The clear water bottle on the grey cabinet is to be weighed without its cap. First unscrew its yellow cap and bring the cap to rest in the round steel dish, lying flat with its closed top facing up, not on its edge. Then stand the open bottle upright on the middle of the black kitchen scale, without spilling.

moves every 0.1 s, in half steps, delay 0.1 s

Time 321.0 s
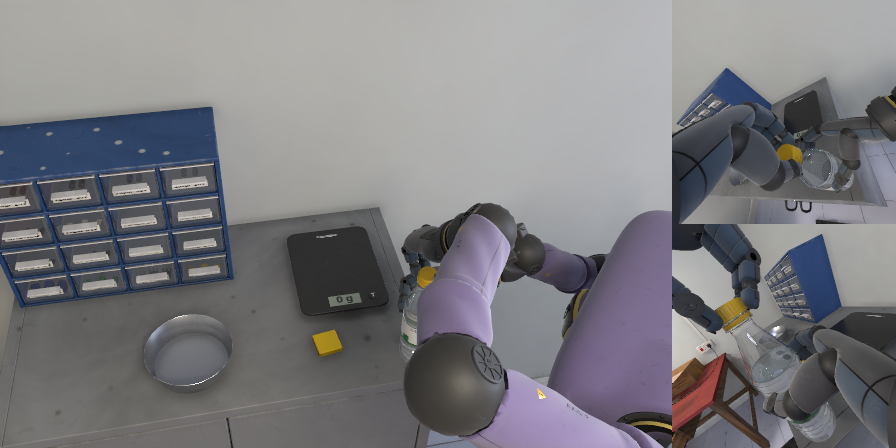C543 R539716429449538423416500555051t515508605i526575606m507575606e636747476 L538693428498600501561502421021t518481605i526444606m507444606e530634338

L504498497502482501500
L504498497502482501500
L505496498500482500500
L504496497500480500500
L504496497502480501500
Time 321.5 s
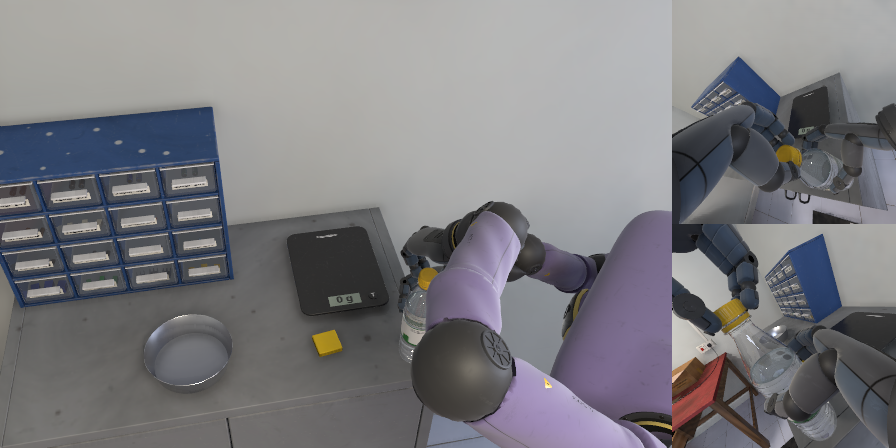C543 R539716429449538423416500555051t514508605i526575606m507575606e636746476 L538693428497600502572503431022t515482605i526444606m507444606e531632340

Rt509550481 L506496497501482503500
L506496497499484502500e514486516
L504496497500484500500
hold
L504498497
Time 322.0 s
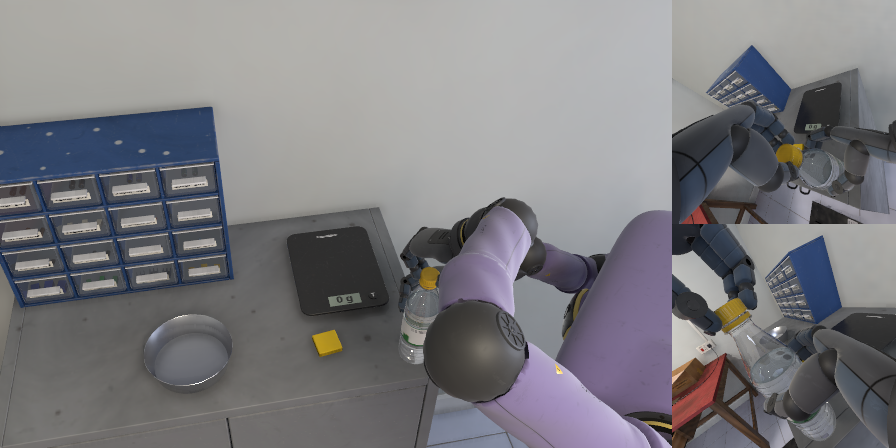C543 R539716429449538423416499555051t514508605i526575606m507575606e636747476 L539693428495600502581505442022t513481605i526444606m507444606e534629343

hold
L505496498500498500500
Lt510455475
L504496497500496500500
Rt510551480 L504498497500492500500
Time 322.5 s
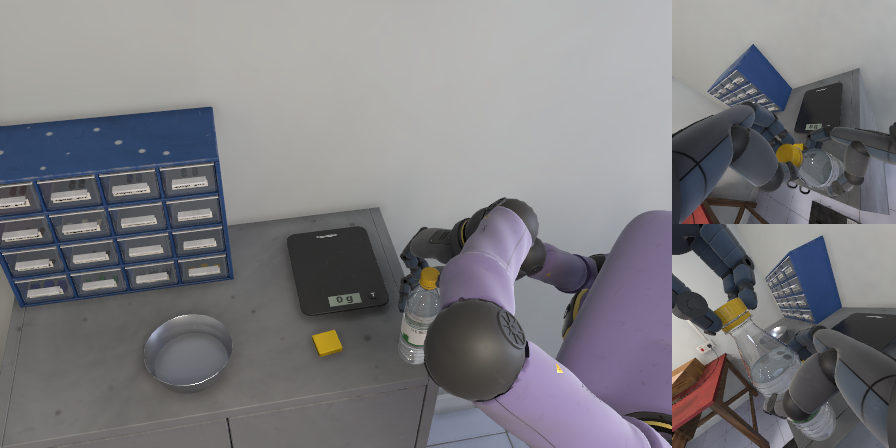C543 R539716429449538423416499555051t514508605i526575606m507575606e636747476 L539693428495600503582505443021t513481605i526444606m507444606e534629343

L504498497500486500500
L505496498500484500500t511455475i500532479
L505496498501484498500
L504498497501482498500
L504498497500482500500t513455475
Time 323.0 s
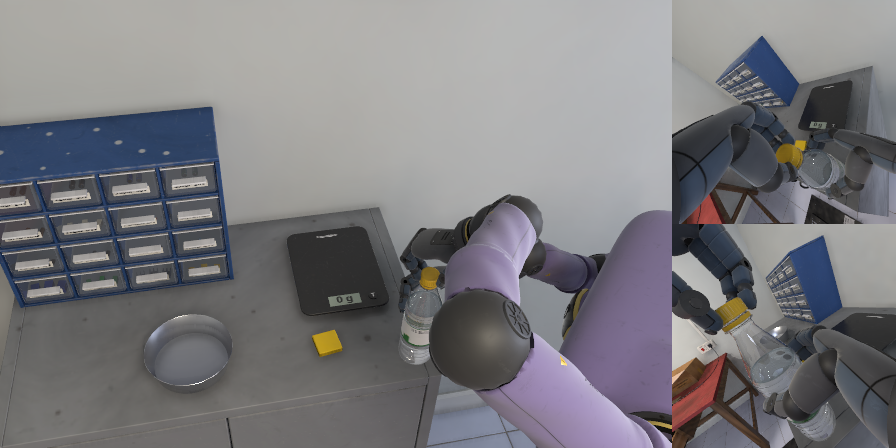C543 R539716428449538423416499554051t515508605i526575606m507575606e636747476 L539693428495600503588506452021t512481605i526444606m507444606e536628346

L504498497500482500500
L504496497500482500500
L504496497501482498500
L505498498501482498500t515455475
L506498497500482500500
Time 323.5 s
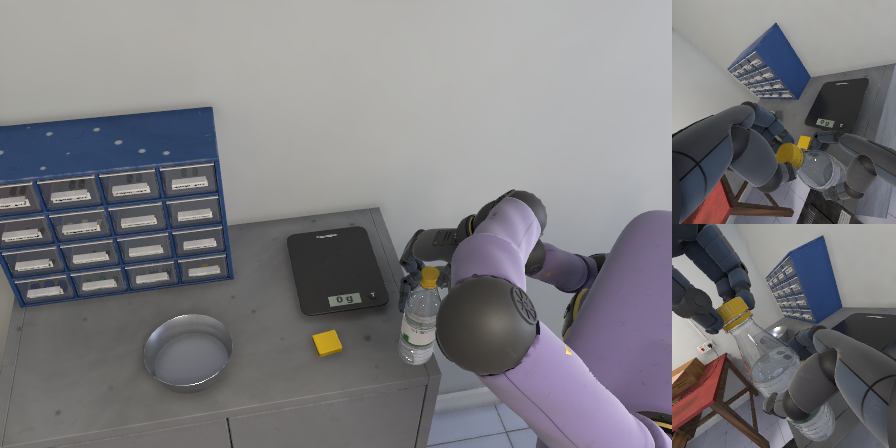C543 R539716429449538423416499554051t515508605i526575606m507575606e636746476 L538693427495600503594506466020t510480604i526444606m507444606e538626349

L505496496500482500500e514492516
hold
Rt511551480 Lt518455475
L504498497
hold
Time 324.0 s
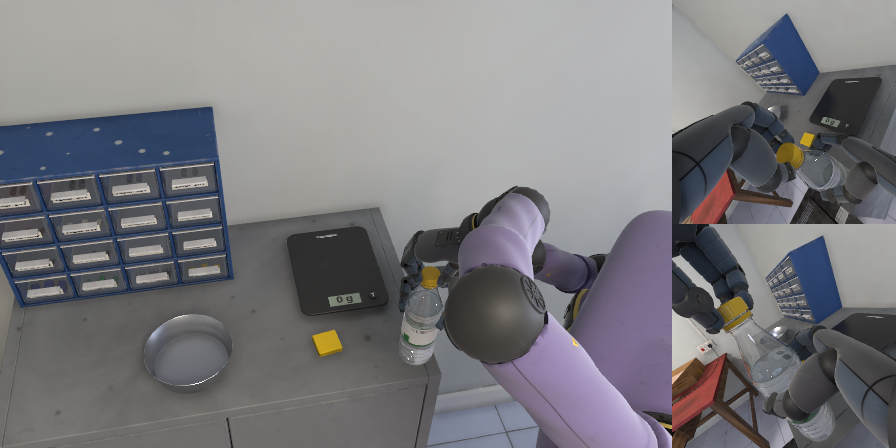C543 R539716428449538423416499554051t516508605i526574606m507575606e636747476 L538693427494600503596506474020t510480604i526445606m507444606e540625351

L505498498498496499500
L506498497498492499500t519455474
L506498497500486500500
L506498497502484501500
L507498495503484499500
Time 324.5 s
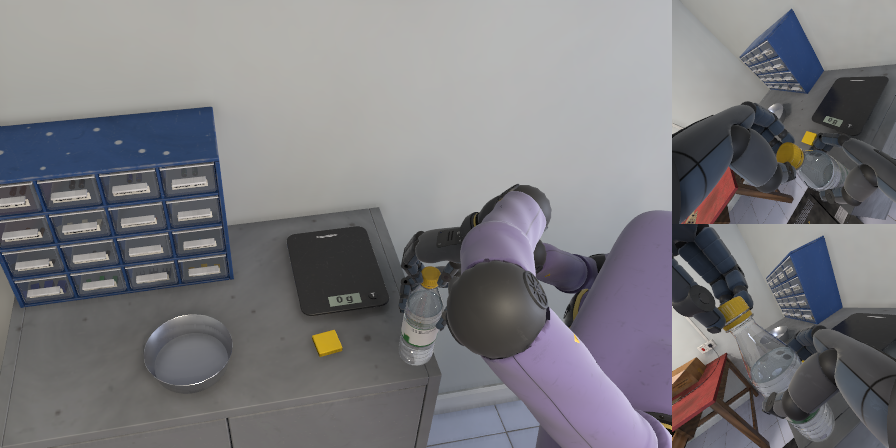C543 R539716428449538423416499554051t516508605i526574606m507574606e636747476 L539693427494600503598507479020t510480604i526445606m507444606e540625352

L507500495501484498500
L507500495500484500500t520455473i501532478
L506498497502482501500
L506498497502482501500
hold
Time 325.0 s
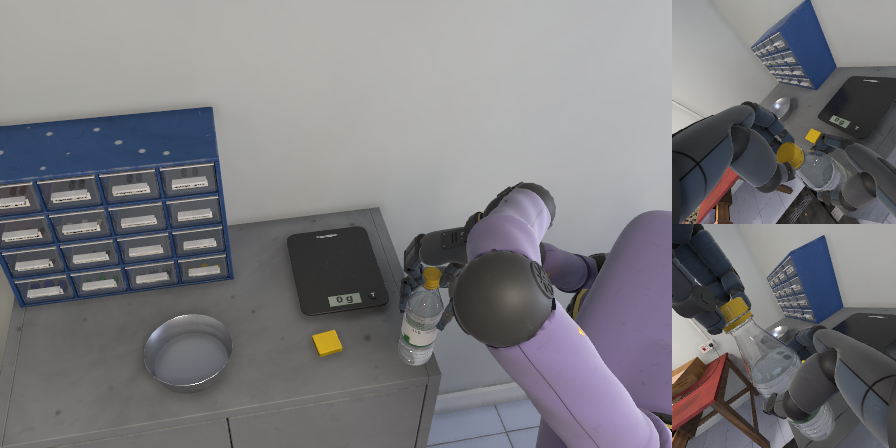C543 R539716428450538422416498554051t515508605i526574606m507574606e636746476 L539693427492600505599508492019t509480604i526445606m507444606e542624355

hold
L505498496501488498500
L506498497501482498500e497508514
Rt513552479m499479495 L506498497499482497500
L505498496499482497500e493512517
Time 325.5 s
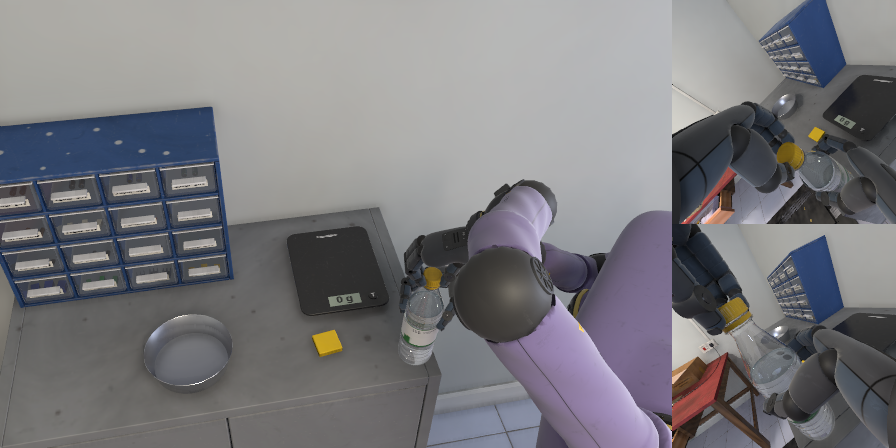C543 R539716428450538422416498554051t515507605i526574606m507574606e636746477 L539693427492600505600508500019t508479604i526445606m507445606e543624357

L505498496501480498500
L506498497501480498500
L506500497501480498500
L506500497499482497500
L506498497499486497500
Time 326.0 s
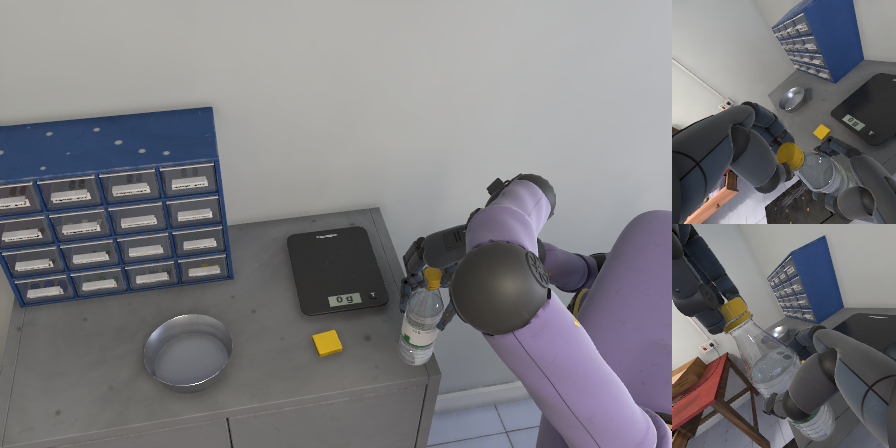C543 R539716428450538422416498554051t516507605i526574606m507574606e636746477 L539693426492600505599508514018t508478604i526445606m507445606e542625360

hold
hold
L503500499497504496500t519463483i500525485m500514494
L498498504495512493500t507487497i500509496m500505498
L497498505495518493500t500501500i500499500m500499500
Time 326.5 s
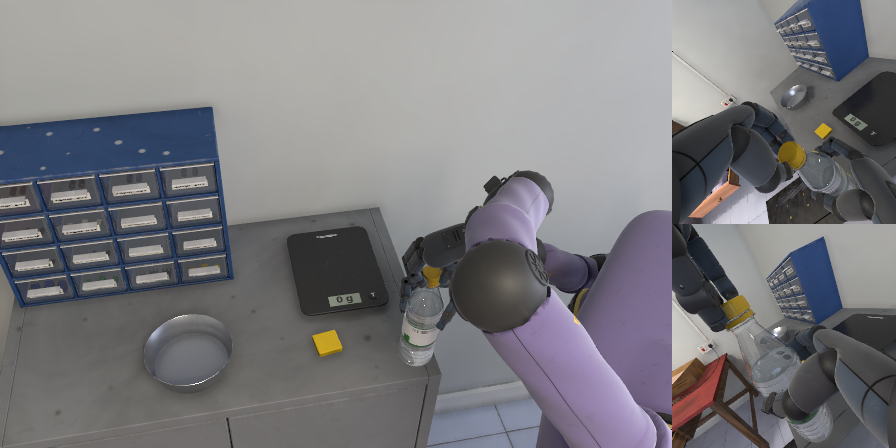C543 R539716429449538423416498554051t517507605i526574606m507574606e636747476 L539693427493600504599506514018t508478603i526445606m507445606e543626361

L497498505494524494500t501503500i500497500m500497500
L500498504496526495500t501505500i500496500m500496500
L501498503496530495500t506514501i500486500m500488500
L499500502496552495500t507512502i500485499
Rt504552480i500465487m499480496 L500498500497572496500t507507502i500487499e462522443
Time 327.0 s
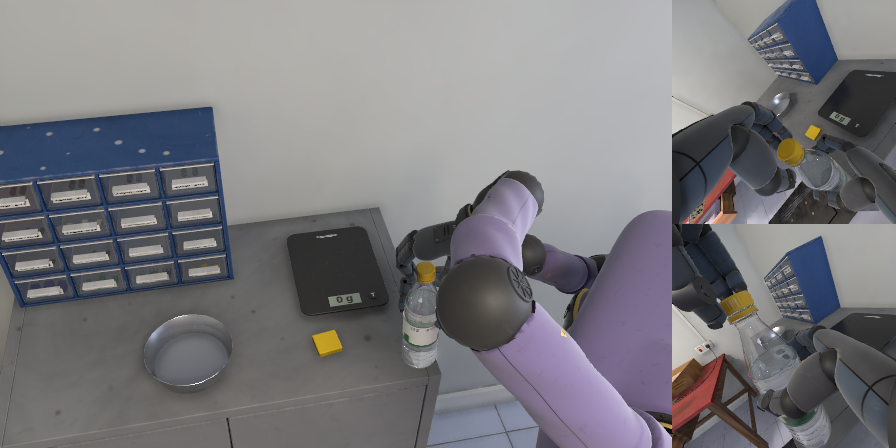C543 R539716429448538423417499556050t523507606i526574606m507574606e636747476 L538693429498600500599502488039t510488604i526433607m507433607e539628357

L501496498499580497500t505501501i500497500
L504498497501582498500i500501500
L504498497501582498500e461542438
Rt502551480 L504498497500582500500t501499500i500501500
L505496498500580500500
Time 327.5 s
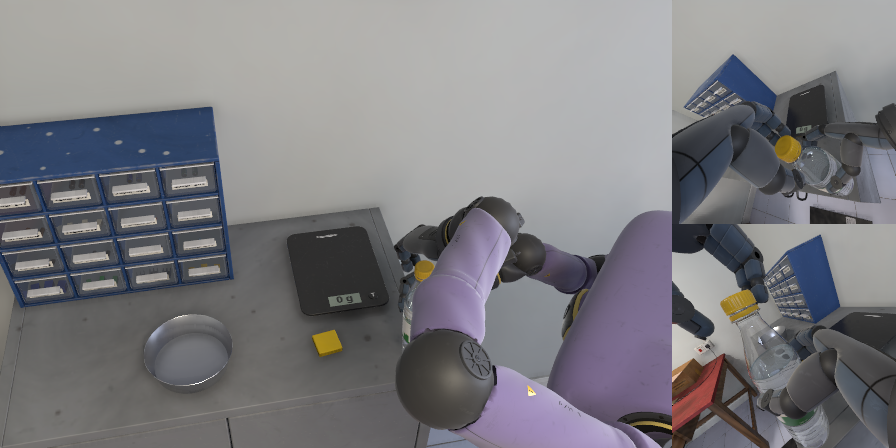C543 R539716429449538423417500556050t523508606i526574606m507574606e636747476 L538693428500600499564499423046t516491605i526429607m507429607e528636341

L504498500500578500500
L504496500500578500500
L504496497500574500500e469568495
Rt502551480 L504498497502552501500
L501500498502522501500
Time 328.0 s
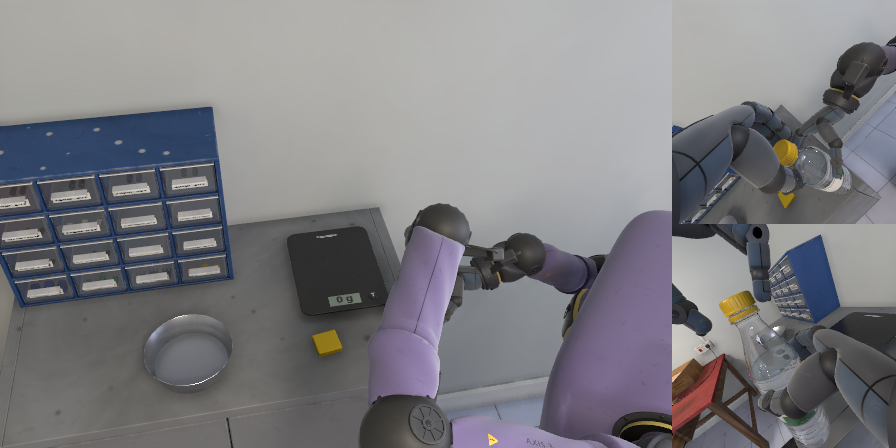C543 R539716429449538423417500556050t521508606i526574606m507574606e636747476 L538693428500600499499499400046t517490605i526429607m507429607e520651333

hold
hold
L503496504496514498500
L501496507495530497500t500495500i500505500m500505500
Rt502551480 L500498509493534496500
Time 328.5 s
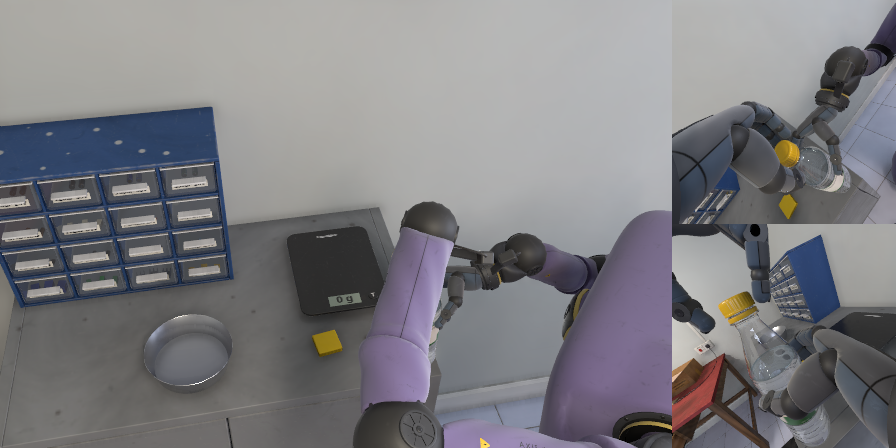C543 R539716429449538423417500556050t520508606i526574606m507574606e636747476 L538692429501600498486498401045t517490605i526429607m507429607e518655334

L501498507493532496500t500495500i500505500m500505500
L503498504496520498500t500496500i500505500m500505500
Lt500496500i500505500m500505500
Lt500496500i500505500m500505500
Lt500496500i500505500m500505500
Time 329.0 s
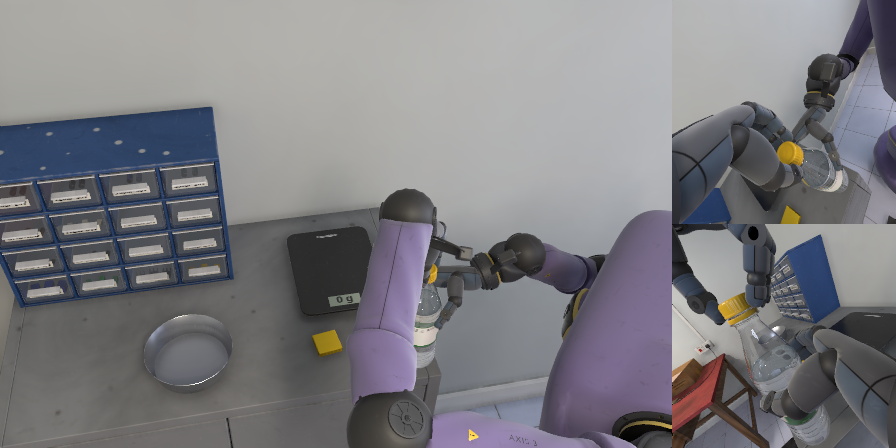C543 R539716429449538423417500556050t519508606i526574606m507574606e636747476 L538693430502600494468495405030t517484606i526438607m507438607e517658339

Lt500499500i500505500m500505500
Lt500501500i500500499m500506500
Lt500499500i500501500m500501500
Rt502551480 Lt502478495i500512495m500506498
Lt504461484i500524488m500514494
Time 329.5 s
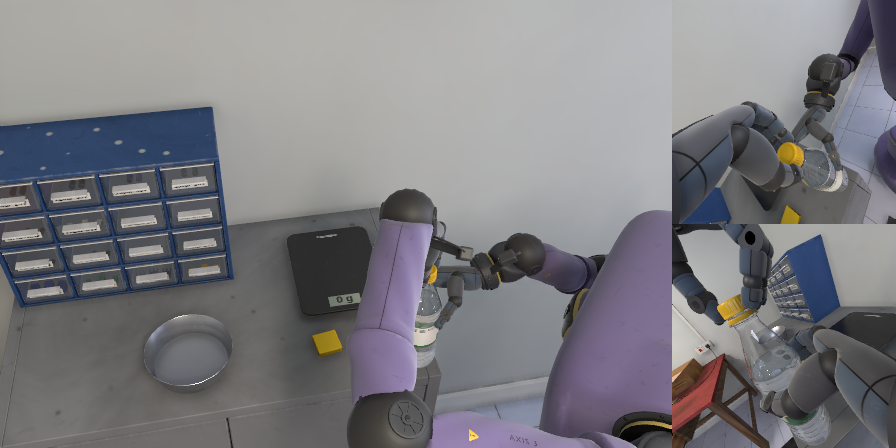C543 R539716429449538423417500556050t519508606i526574606m507574606e636747476 L538693430502600494468495405026t517484606i526442607m507442607e517658339

Lt507452473i500532480m500519491
Lt507454474
Lt507454474i500533480m500520491
hold
hold
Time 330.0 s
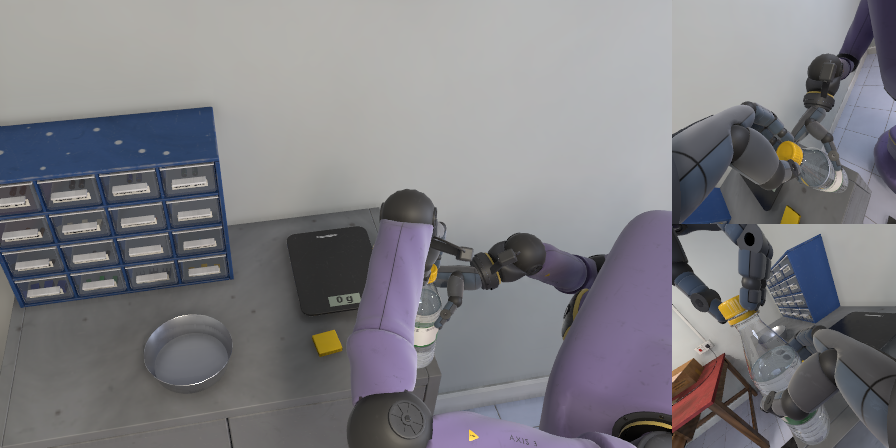C543 R539716429449538423417500556050t518508606i526574606m507574606e636747476 L538693430502600494468495405021t516480605i526443606m507443606e517658339

hold
hold
L502498501499494502500
L502498501499486502500
L503496499499482502500
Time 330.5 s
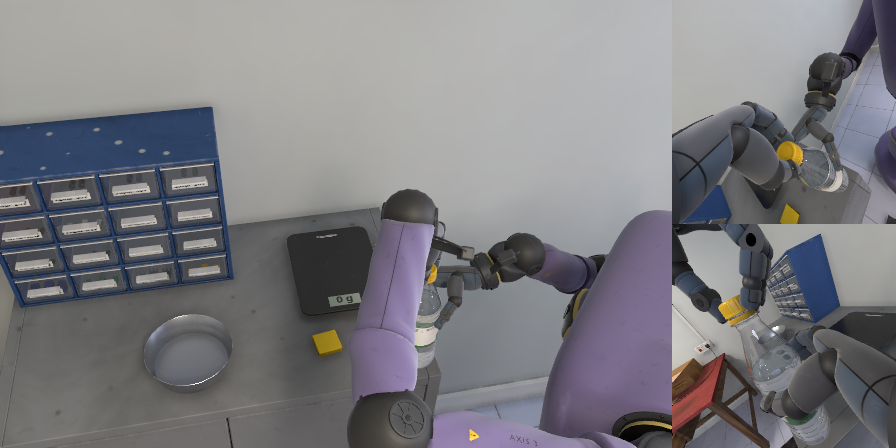C543 R539716429449538423417501556050t518508606i526574606m507574606e636747476 L538693430502600494471495404021t515480605i526443606m507443606e517658339

L501496498500482500500t508458478i500529483m500518492
L501498498500484500500t508461481i500527485m500516493
Rt501551481i500464487 L502498501499484502500t510457477i500530483m500518492
L503496499501482503500t511454473i500532480m500520491
L505496498501482503500
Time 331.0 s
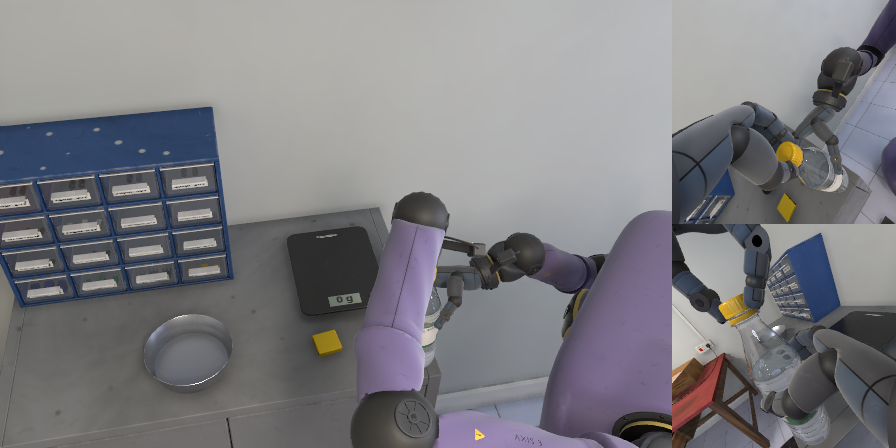C543 R539716429449538423417501555050t518508606i526574606m507574606e636746476 L538693430502600494486494401021t513480605i526443606m507443606e518656338

L504496497501482503500t513454473
L505498498502484505500
L506498497502482505500
L506496497501482503500
L504496497501482503500e507482499
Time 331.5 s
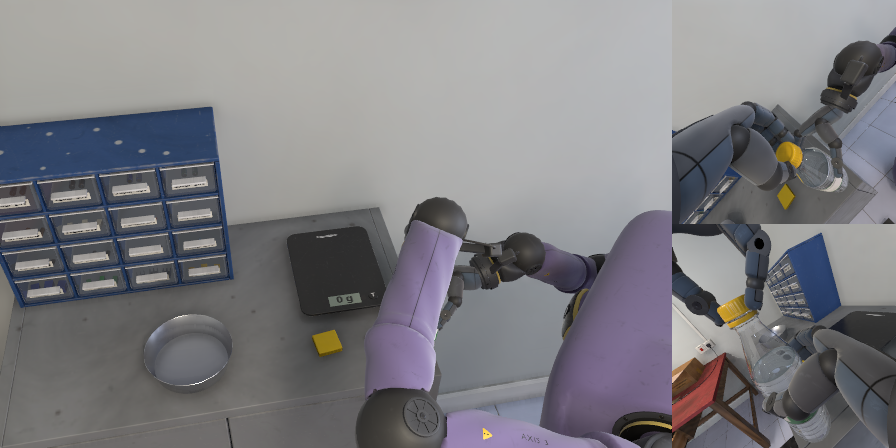C543 R539716429449538423416501555051t515508605i526574606m507574606e636746476 L539693430500600496502496400020t510479605i526443606m507443606e519653336

L505498496501482503500t516454472
L506496497502482505500
L506498497500480504500
L506496497501480503500t518454472
L506496497501482503500
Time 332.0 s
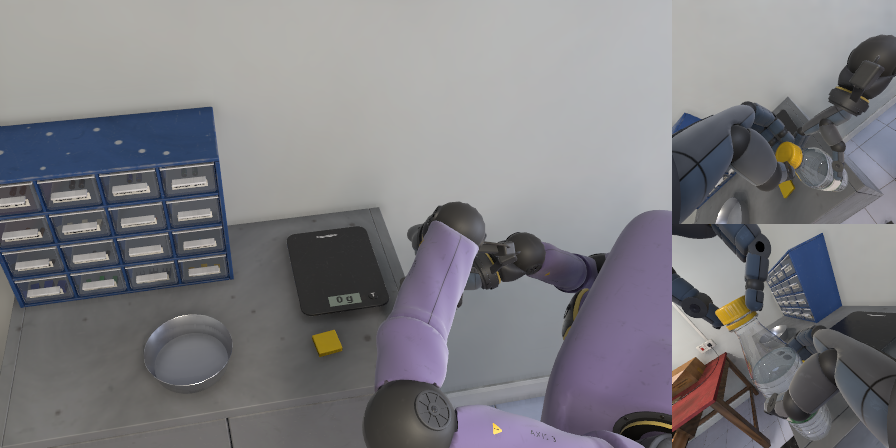C543 R539716428450538422416500554051t513508605i526575607m507575607e636746476 L539693429497600497518498402020t508479604i526443606m507443606e521649335

Rt508551480 L505496496503480504500
L506496497503480504500t520454472
L506496497501480503500
L507496495501480503500
Lt522454471
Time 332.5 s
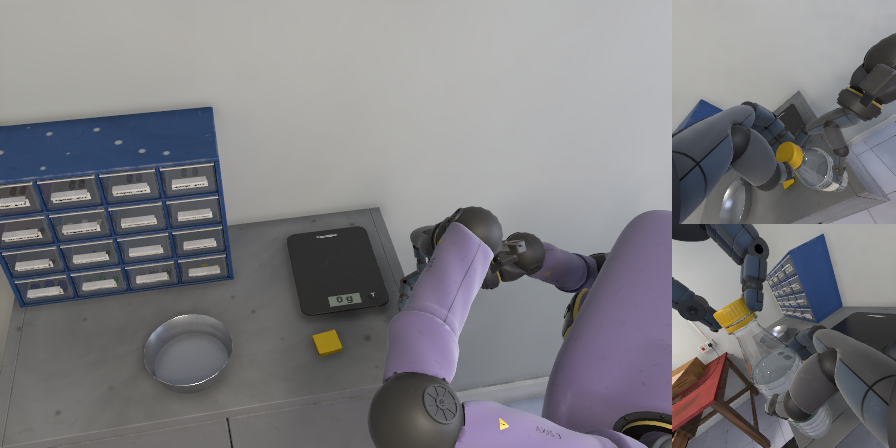C543 R539716428450538422416500554051t512508605i526575607m507575607e636746476 L540693429495600500532501405019t507478604i526444606m507444606e522646336

hold
Rt511551480 L504496497497496501500
hold
hold
L506496497500490500500
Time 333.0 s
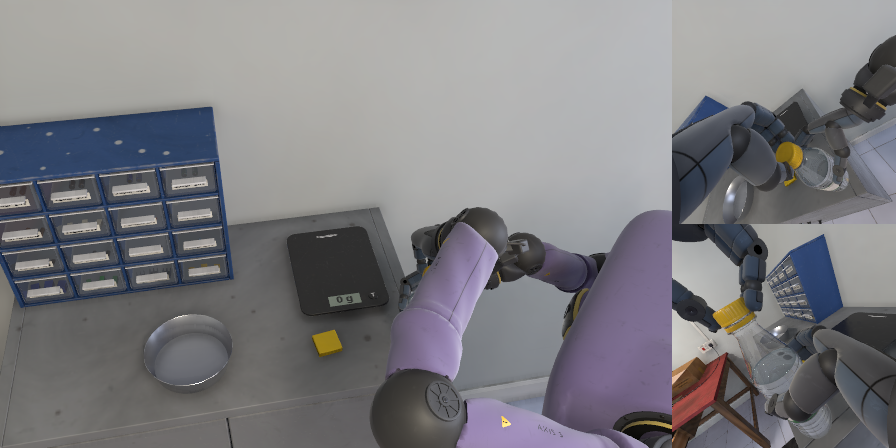C543 R539716428450538422416499554051t513508605i526575607m507575607e636746476 L540693428494600500535502406019t508479604i526443606m507443606e522645336

L506496497500484500500
L508498498499484502500e510484512
Rt511551480 L508498498499484502500
L507496495499484502500
L507496495499484502500
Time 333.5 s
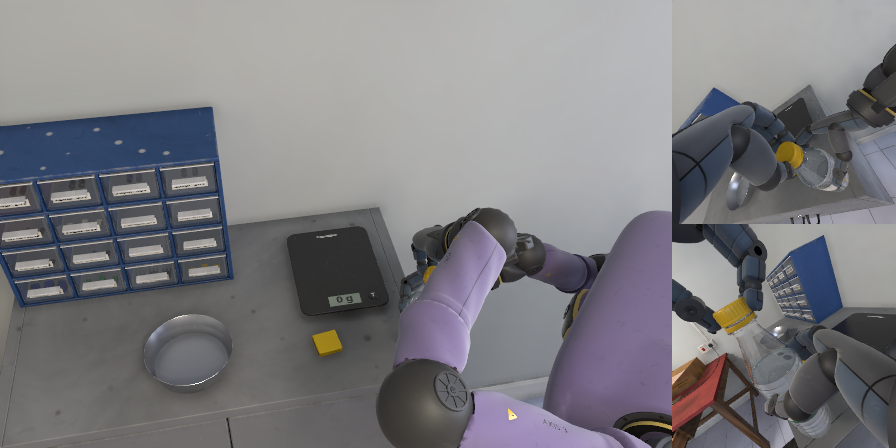C543 R539716428449538422416499554051t513508605i526574607m507575607e636747476 L541693428493600500545503411019t508478604i526444606m507444606e524643337

hold
Rt512552480 L506498497500494500500
L506498497
hold
hold
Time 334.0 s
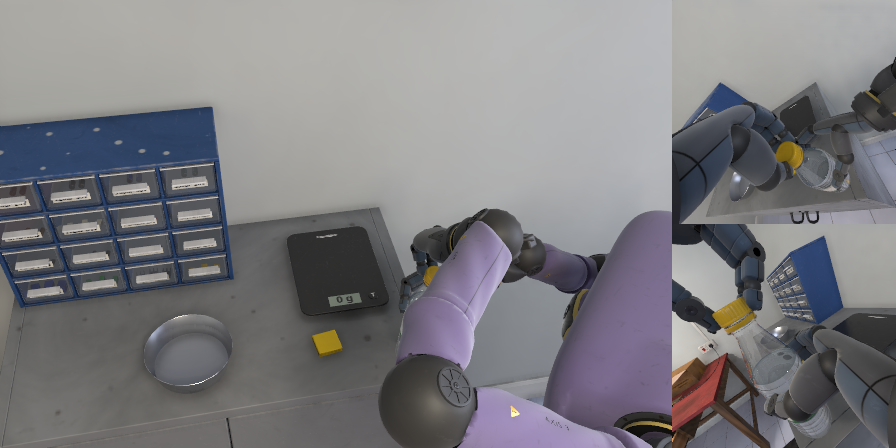C543 R539716428449538422416498554051t513508605i526574607m507574607e636747476 L541693428493600501550505413018t507478604i526444606m507444606e524642337

Rt513552479 L506498497498492499500
L506498497498486499500
L506498497498484499500
L506498497497484501500
hold
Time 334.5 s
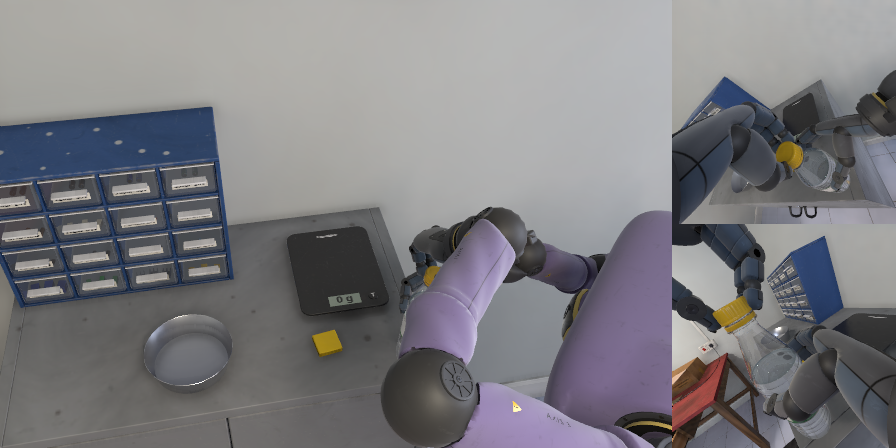C543 R539716428449538422416498554051t514507605i526574607m507574607e636747476 L541693428493600501556505418018t506477604i526444606m507444606e525641339

hold
L506498497498496499500
hold
hold
L509498496498492499500
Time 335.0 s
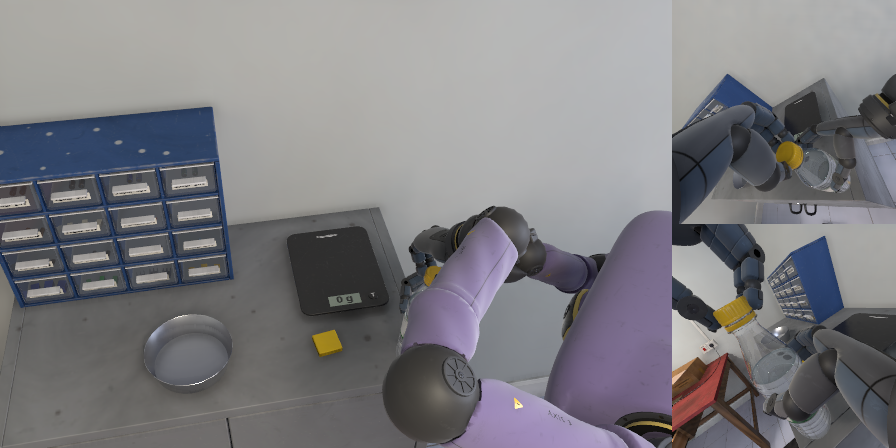C543 R539716428450538422416498554051t514507605i526574607m507574607e636747476 L541693428493600501558505419017t506477604i526444606m507444606e525641339

Rt513552479m499479495 L509498496499488502500
L512498495499486502500
L512500495500486500500
hold
hold
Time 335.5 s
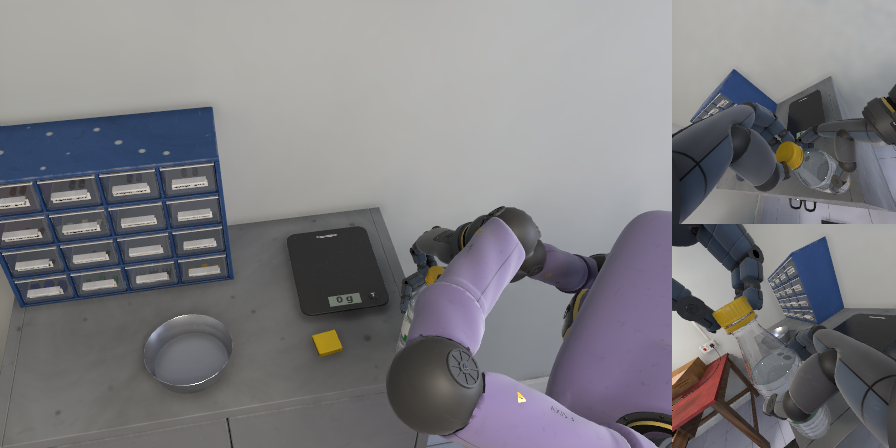C543 R539716428450538422416498554051t514507605i526574607m507574607e636747476 L541693428492600502564507424017t505476603i526444606m507444606e526639341

Li501532480
Rt514553479m499480496
L509498496497494501500
L509498496497490501500
L511500497498488499500
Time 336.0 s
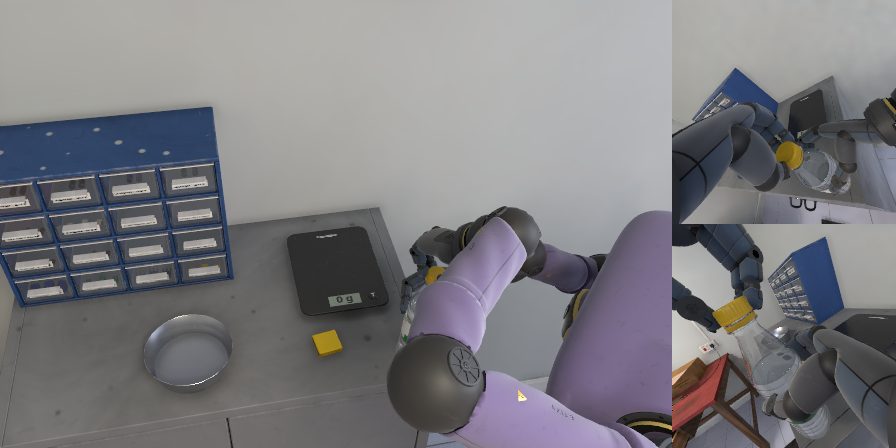C543 R539716428449538422416497554051t515507605i526573607m507573607e636747476 L541693428491600502566507425016t505476603i526444606m507444606e526639341

L512500495498486499500
L512500495500486500500
Li501532479m500520490
Rt515554478m499481495
hold
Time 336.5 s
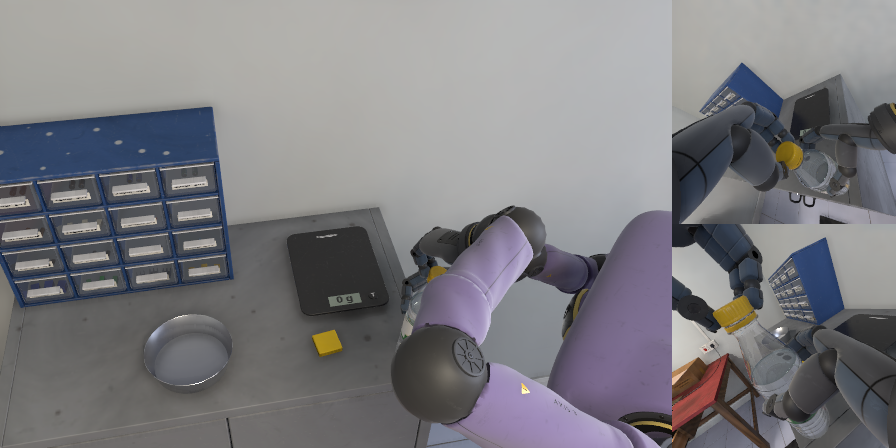C543 R539716428449538422416497554051t515506605i526573607m507573607e636747476 L542693428491600503571509430015t503475603i526444606m507444606e527638343

hold
Lt516476492i500518492m500511496
Lt501500500i500500501m500500501
Lt501502500i500498500m500498500
Lt502505500i500497499m500497499
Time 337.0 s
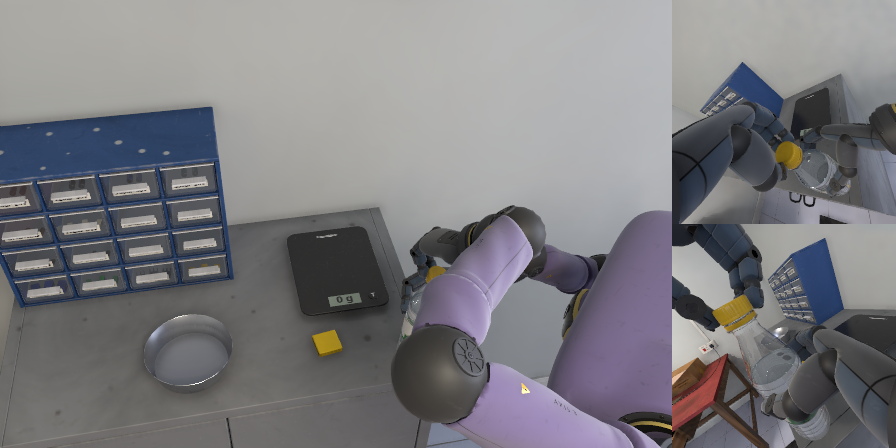C543 R539716428449538423416497554051t517506605i526573606m507573606e636747476 L542693428491600503571509430019t502475602i526440608m507440608e527638343

Lt505513501i500494498m500494498
Lt508514502i500492498m500492498
Lt509510503i500494499m500494499
Rt507553479i500467487m499482496 Lt508504502i500499499m500498499
L506500497497502501500t506500501i500503500
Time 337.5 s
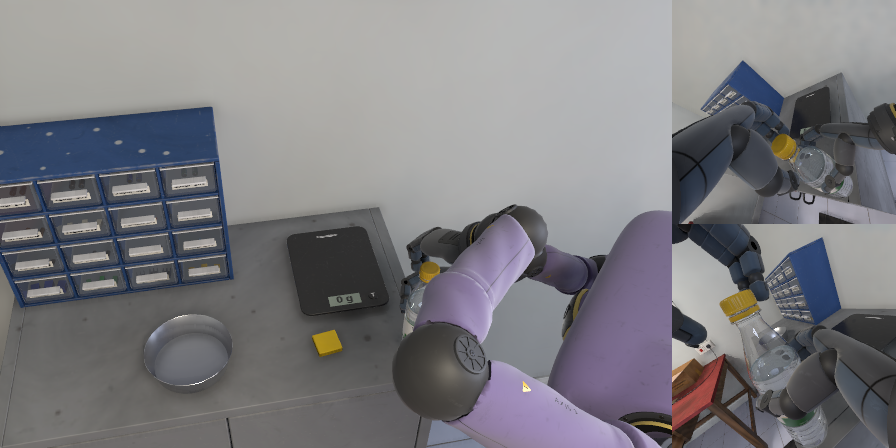C543 R539717429448538424417498555050t523506605i526572606m507572606e636747476 L542693428491600502572508431049t512489605i526424606m507424606e527637344

L505500498497506501500i500505500m500504499
L502500501496512498500m500505500e497504494
Rt505554479m499482496 L496500503494518494500m500506500
L494498503492524494500m500506500
L493496505495524493500t501500500
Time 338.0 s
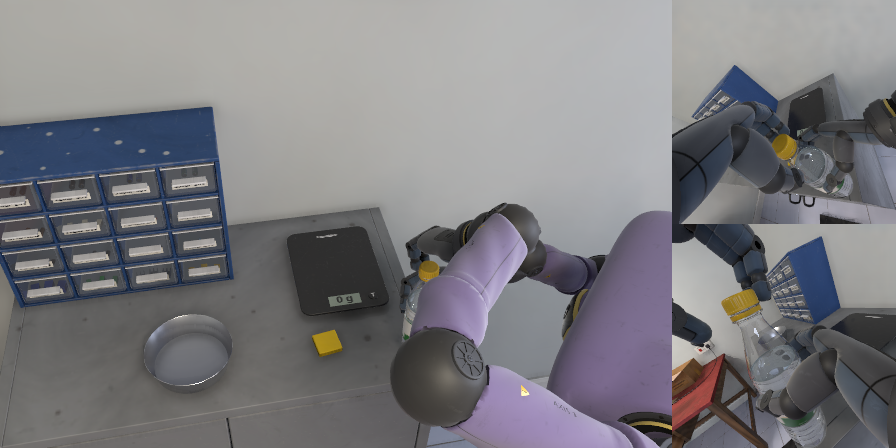C543 R539717429448538424417499556050t523506606i526572606m507572606e636747476 L541693428493600500565505424047t516489605i526426606m507426606e527638342

Rt503553479m499482496 L494496506497522494500i500503500m500505500
L495496504496518495500
L498496504497512496500
Lm500500501
Rt502553479 Lm500501500
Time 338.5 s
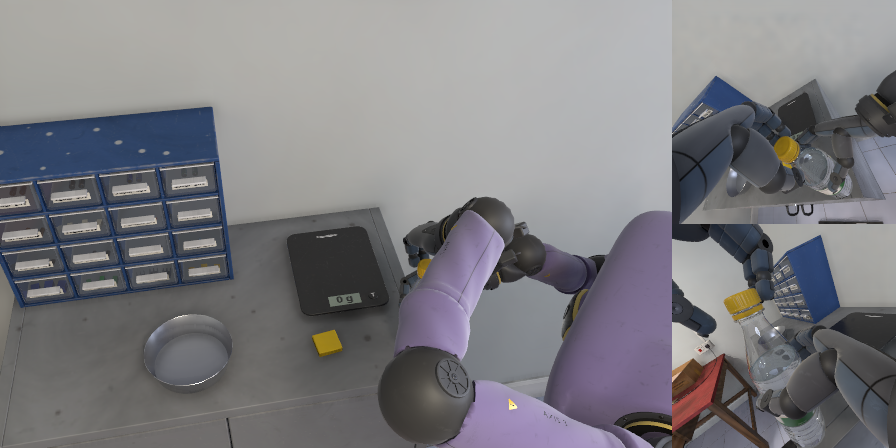C543 R539716429448538423417500556050t523507606i526573606m507573606e636747476 L539693430497600497552499415042t517488605i526430606m507431606e524642340

Li500501500
Li500501500m500501500
Rt501553479 L502498501498500499500
L500498504496500498500
L498498508495500497500t500495500i500505500m500505500
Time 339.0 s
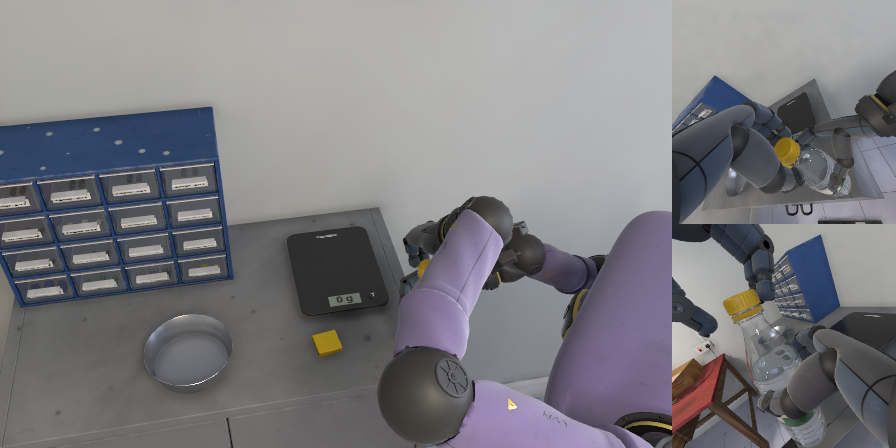C543 R539716429449538423417500556050t521507606i526573606m507573606e636747476 L539693430498600496552498415042t517488605i526431606m507431606e524642340

L499498511495500497500
L500496509496500498500i500505500m500505500
L501496503t500496500i500505500m500505500
Rt502552480i500466487m500481496 Lt500501500i500505500m500505500
Li500505500m500505500
